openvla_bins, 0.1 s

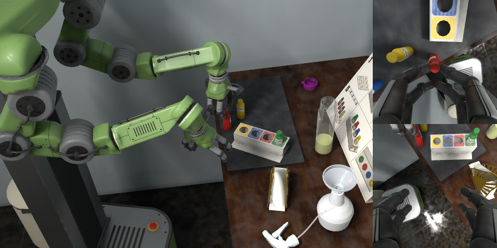R 70 75 1619, 28 42 86, 87 28 -42, 100, tips 18 -58 146, 18 58 146, -18 58 147, -18 -58 147. L 122 -45 1842, 11 71 70, -49 65 -58, 14, tips 18 15 146, 18 -15 146, -18 -7 143, -18 7 143. Base. Camera 1358, -11 -71 -70

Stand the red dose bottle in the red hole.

128 128 128 128 128 128 202 128 128 128 128 128 128 128 128 128 128 128 128 128 128 128 128 128 128 0 128 128 128 128 128 128 128 128 128 128 128 128 128 128 128
